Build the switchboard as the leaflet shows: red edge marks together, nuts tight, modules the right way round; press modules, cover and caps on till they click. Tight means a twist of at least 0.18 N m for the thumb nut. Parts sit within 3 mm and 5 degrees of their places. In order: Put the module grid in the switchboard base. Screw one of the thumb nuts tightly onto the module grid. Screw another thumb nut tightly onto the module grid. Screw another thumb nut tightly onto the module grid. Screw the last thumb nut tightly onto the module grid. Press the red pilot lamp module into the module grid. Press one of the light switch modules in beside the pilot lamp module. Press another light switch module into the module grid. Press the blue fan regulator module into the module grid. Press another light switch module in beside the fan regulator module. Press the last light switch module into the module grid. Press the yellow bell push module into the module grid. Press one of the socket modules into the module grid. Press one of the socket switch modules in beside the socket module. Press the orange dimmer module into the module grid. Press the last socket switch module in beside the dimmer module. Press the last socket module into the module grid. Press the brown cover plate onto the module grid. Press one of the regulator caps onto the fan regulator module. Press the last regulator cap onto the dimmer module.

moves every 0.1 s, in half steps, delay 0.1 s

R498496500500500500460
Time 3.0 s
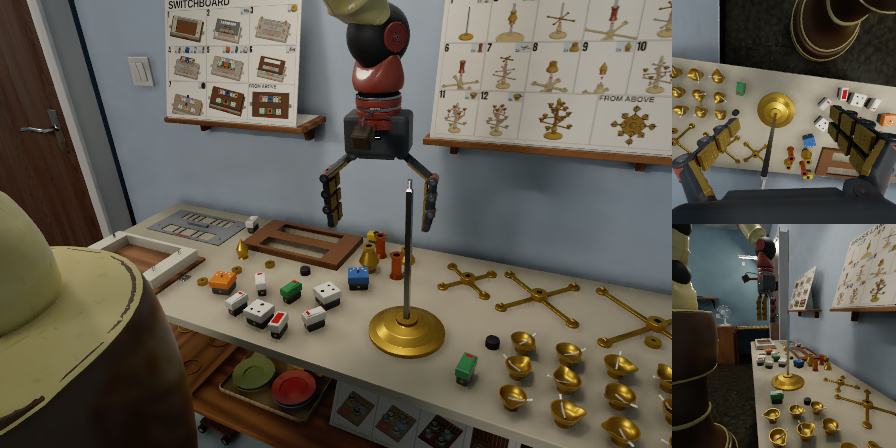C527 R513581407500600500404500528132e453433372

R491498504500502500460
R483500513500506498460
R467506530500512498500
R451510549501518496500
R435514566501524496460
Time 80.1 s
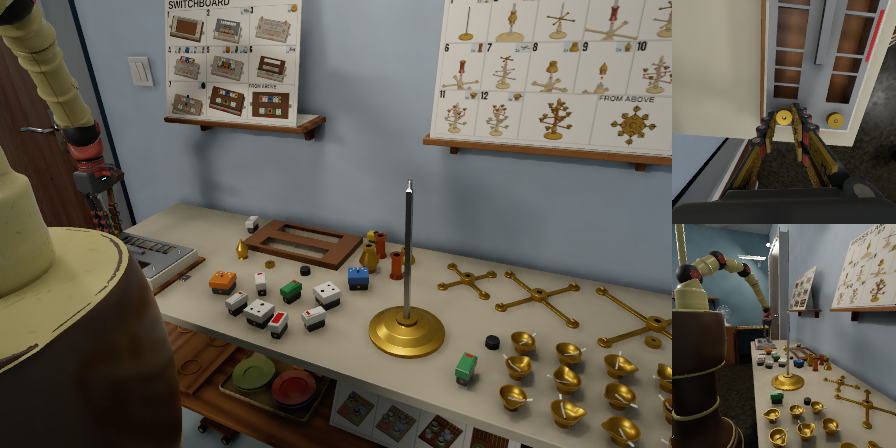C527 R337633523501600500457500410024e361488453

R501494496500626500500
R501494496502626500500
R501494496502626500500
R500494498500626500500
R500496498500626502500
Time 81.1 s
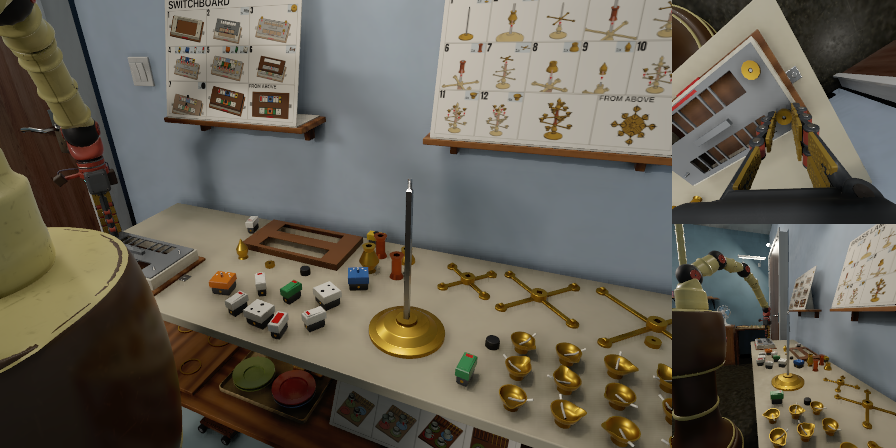C527 R337633523500600500456500590024e361488453

R500496498502626500500
R500494498502626500500
R500494498500616500500
R500494498500574500500
R500494498500530500500
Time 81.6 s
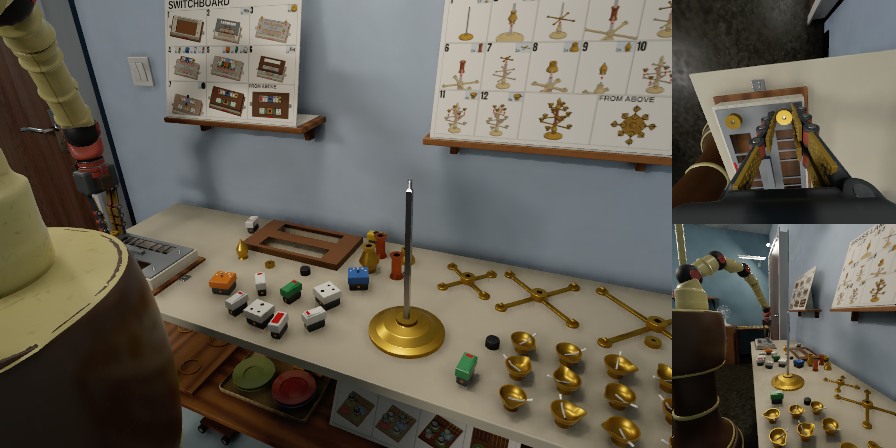C527 R337633523500600500557500582024e361488453

Re498504510
hold
hold
R500494498502500500515
R500494498502500500510
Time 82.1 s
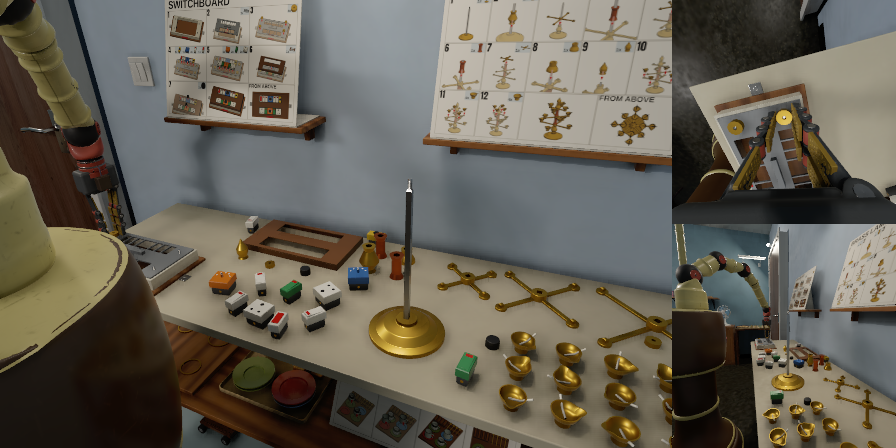C527 R337633523500600500561500579024e361488453

hold
hold
hold
hold
R503498496500492500500
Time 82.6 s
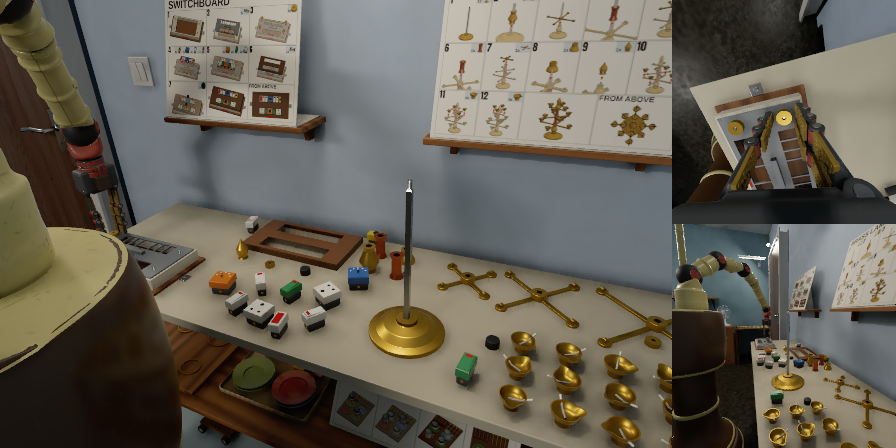C527 R337633523500600500561500579034e361487453

R503496496500452500500
R501496496500406500500
R500496498500380500500
R501496496500376500500
R502496498500374500500
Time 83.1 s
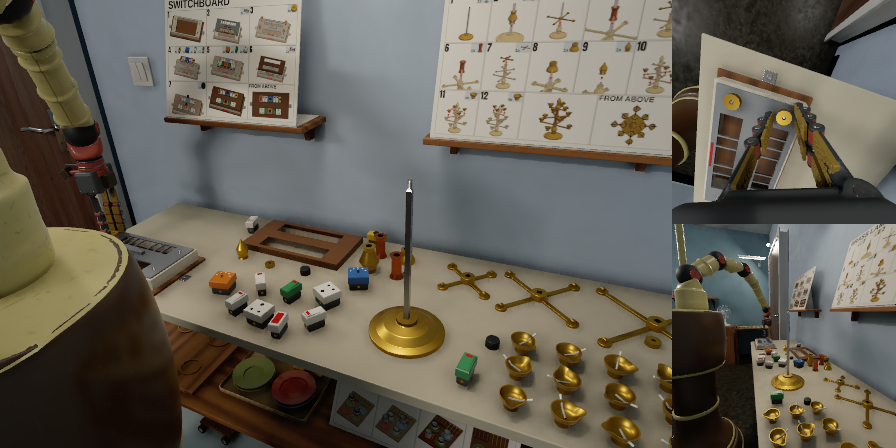C527 R337633523500600500489500599034e361487453

R503496496500374500500
R502496498500374500500
R501496496500374500500
R500496498500374500500
R500496498500374500500
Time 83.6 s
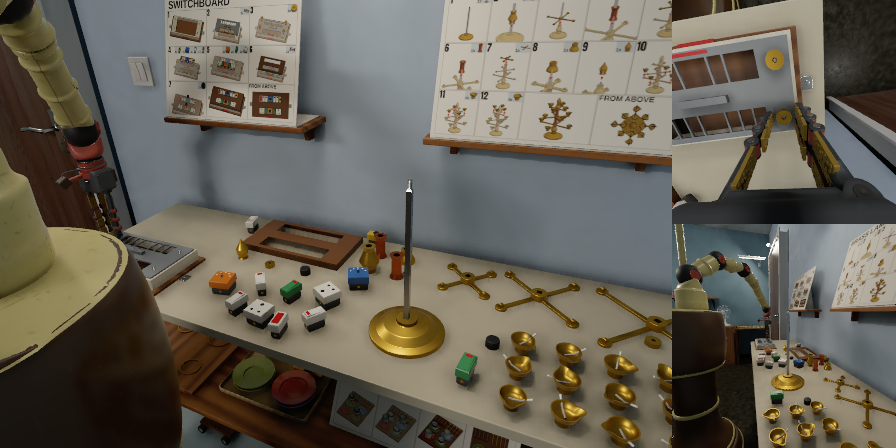C527 R337633523500600500410500543034e361488453

R500496498500374500500
R500496498500374500500
R501496496500374500500
R502496498500374500500
R503496496500374500500
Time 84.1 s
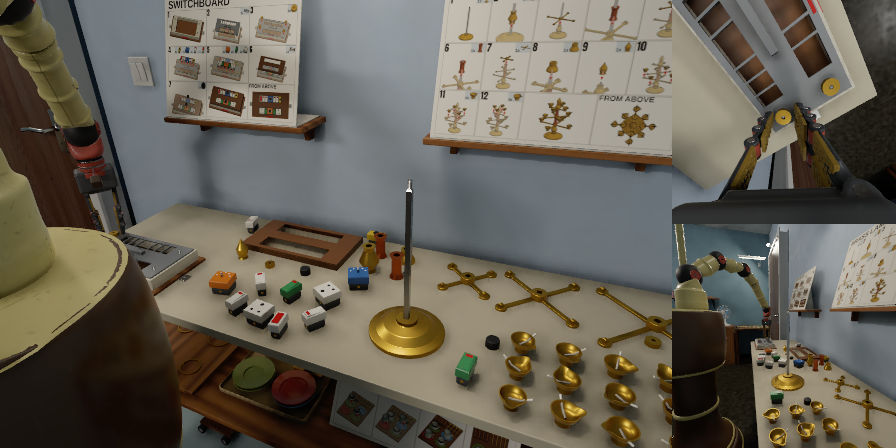C527 R337633523500600500422500438034e361488453

R500496498502374500500
R500496498502376500500
R500496498500376500500
R501496496500374500500
R501496496500374500500
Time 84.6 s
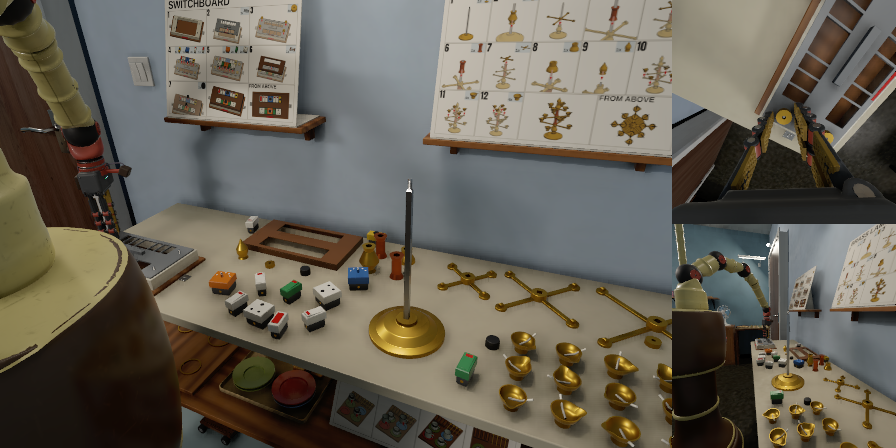C527 R337633523500600500522500402034e361488453

R503494496500374500500
R502494498500374500500
R500496498502376500500
R500496498502384500481
R501496496500426500500
